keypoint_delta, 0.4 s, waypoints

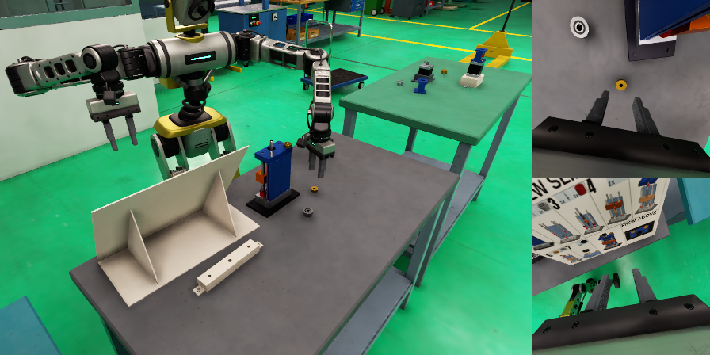R -367 410 792, 8 99 -11, -81 0 -59, 40. L 170 616 987, 0 100 0, -47 0 88, 42. Base. Camera 703, 0 55 84, 100 0 0

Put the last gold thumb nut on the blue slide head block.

R501500500 L498533501482500487516500513
